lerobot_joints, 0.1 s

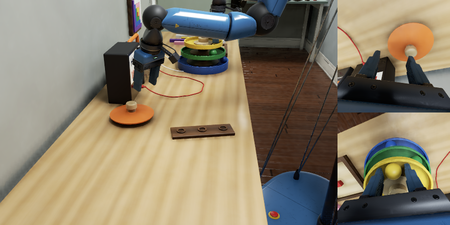R joints -28 30 66 0 -96 -4, 553 32 138, 1 0 -100, -53 85 0, 48. L joints 55 13 86 11 -89 -47, 387 577 112, 26 3 -97, -12 99 -1, 60. Torso joints 796. Base. Camera -412 1171 495, 68 -59 -44, -66 -75 -1
{"right_j1.pos": -27.7, "right_j2.pos": 29.8, "right_j3.pos": 66.3, "right_j4.pos": 0.0, "right_j5.pos": -95.8, "right_j6.pos": -4.1, "right_grip.pos": 51, "left_j1.pos": 54.9, "left_j2.pos": 12.6, "left_j3.pos": 86.5, "left_j4.pos": 11.2, "left_j5.pos": -89.2, "left_j6.pos": -47.1, "left_grip.pos": 64, "t1.pos": 796.3, "forward.pos": 0.0, "left.pos": 0.0, "turn_left.pos": 0.0}

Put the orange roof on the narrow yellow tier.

{"right_j1.pos": -27.7, "right_j2.pos": 29.8, "right_j3.pos": 66.5, "right_j4.pos": 0.0, "right_j5.pos": -96.0, "right_j6.pos": -4.1, "right_grip.pos": 51, "left_j1.pos": 54.9, "left_j2.pos": 12.7, "left_j3.pos": 86.5, "left_j4.pos": 11.2, "left_j5.pos": -89.2, "left_j6.pos": -46.8, "left_grip.pos": 64, "t1.pos": 796.3, "forward.pos": -0.2, "left.pos": 0.0, "turn_left.pos": 0.0}
